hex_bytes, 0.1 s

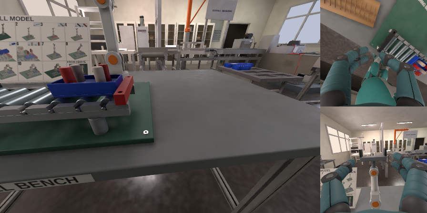R -141 -251 337, -11 -24 96, 99 0 11, 88, tips 0 -53 146, 12 52 147, -12 52 146. L -390 -54 136, 0 100 0, 80 0 60, 24, tips 0 21 145, 12 -20 147, -12 -20 146. Base. Head 3 30. Camera 137, 0 50 87, 100 0 0

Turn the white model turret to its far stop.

8008008008008008004D1800800800800800800800800800800800800800800800CEF800800800800800800800800800800800800800800
